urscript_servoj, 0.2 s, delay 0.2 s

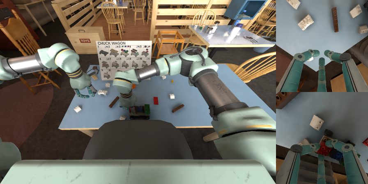R joints 91 3 -105 106 -119 95 -14, 372 47 775, -3 -7 -100, -3 -100 7, 23, tips 0 -14 142, 20 8 144, -21 9 145. L joints 98 58 -98 120 -120 105 -74, 420 280 861, 0 0 -100, -23 -97 0, 16, tips 0 16 146, 14 -8 146, -13 -8 147. Torso joints 261. Base. Head 0 52. Camera 100 2 1290, 62 0 -79, 0 -100 0
servoj([1.5882, 0.0503, -1.8336, 1.8462, -2.0822, 1.6495, -0.2486]) # right
rq_move(213) # right
set_thumb([0.000, -0.014, 0.142]) # right
set_index([0.020, 0.008, 0.144]) # right
set_middle([-0.021, 0.009, 0.145]) # right
servoj([1.7111, 1.0053, -1.7087, 2.0926, -2.0955, 1.8357, -1.3002]) # left
rq_move(227) # left
set_thumb([0.000, 0.016, 0.146]) # left
set_index([0.014, -0.008, 0.146]) # left
set_middle([-0.013, -0.008, 0.147]) # left
set_torso([0.261])
set_base([0.000, 0.000, 0.0000])
set_head([-0.0008, 0.9006])

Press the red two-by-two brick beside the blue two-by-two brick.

servoj([1.5713, 0.0516, -1.8461, 1.8406, -2.0948, 1.6366, -0.2457]) # right
rq_move(240) # right
set_thumb([0.000, -0.007, 0.139]) # right
set_index([-0.003, 0.002, 0.134]) # right
set_middle([0.001, 0.002, 0.134]) # right
servoj([1.7110, 1.0042, -1.7089, 2.0898, -2.0949, 1.8358, -1.3021]) # left
rq_move(226) # left
set_base([0.000, 0.000, -0.0003])
set_head([0.0016, 0.9001])
